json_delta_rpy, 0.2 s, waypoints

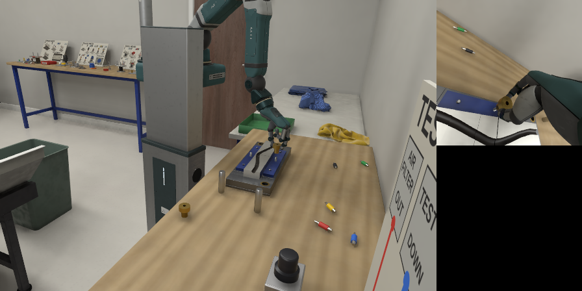R -7 -431 103, 0 0 -100, -19 -98 0, 15, tips 15 26 124, 15 66 125, 7 45 63. Base. Camera -973 -834 490, 77 53 -36, 58 -82 4

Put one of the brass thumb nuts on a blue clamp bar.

{"arm": {"position": {"x": -1.6, "y": -1.7, "z": -4.1}, "rotation": {"roll": 0.0, "pitch": 0.2, "yaw": -0.1}, "grip": 0.00, "thumb": {"thumb_x": 1.1, "thumb_y": 14.1, "thumb_z": -3.7}, "index": {"index_x": 2.1, "index_y": -14.9, "index_z": -4.2}, "middle": {"middle_x": 0.0, "middle_y": 0.1, "middle_z": 0.0}}, "base": {"forward": 0.1, "left": 0.0, "turn_left": 0.0}}
